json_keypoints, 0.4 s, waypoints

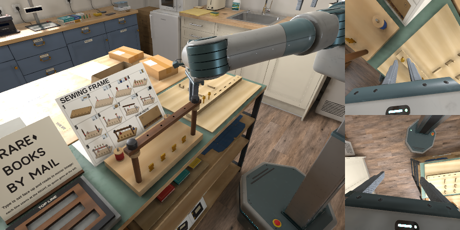R 438 -279 430, 0 0 -100, 0 100 0, 128. L 412 492 104, 0 0 -100, 95 -30 0, 33. Base. Camera -259 1015 679, 67 -41 -62, -53 -85 -2
{"right": {"points": [438.0, -278.3, 550.3, 437.7, -352.5, 430.4, 437.7, -204.5, 430.2]}, "left": {"points": [412.7, 492.2, 223.7, 437.6, 484.2, 103.7, 387.3, 500.0, 103.8]}, "base": [0.0, 0.0, 0.000]}

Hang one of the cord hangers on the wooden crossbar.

{"right": {"points": [437.7, -278.4, 550.4, 437.5, -352.5, 430.4, 437.5, -204.5, 430.3]}, "left": {"points": [412.9, 492.6, 199.5, 437.9, 485.3, 79.4, 387.5, 500.8, 79.6]}, "base": [0.2, -0.1, 0.000]}
